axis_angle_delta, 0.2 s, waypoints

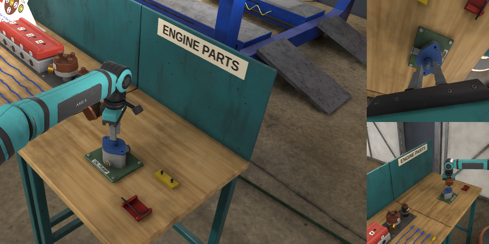R 514 385 128, 1 0 -100, -54 -84 -1, 26. Camera 267 -564 930, 37 71 -60, 91 -39 11

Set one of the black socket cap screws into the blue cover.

position: 2.7 -2.0 4.1; rotation: 0.54 -0.78 0.32 13.4; gripper: 2.0
